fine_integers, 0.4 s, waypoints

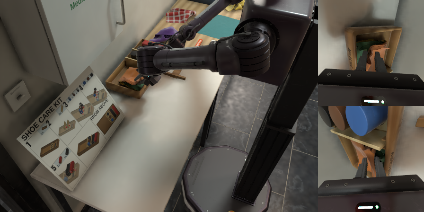R 563 -123 831, 62 32 -72, -76 2 -64, 18. L 564 -22 832, 64 -5 -77, 77 -2 64, 18. Base. Camera 51 874 1781, 27 -61 -74, -91 -41 0
56251,-12289,83100,-17764,16159,-3386,1792,56441,-2244,83207,18438,17644,6143,1805,0,0,0

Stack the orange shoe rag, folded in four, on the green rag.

55594,-12371,83764,-17727,16183,-3328,2092,55783,-2182,83864,18394,17597,6196,2205,-2,-10,0
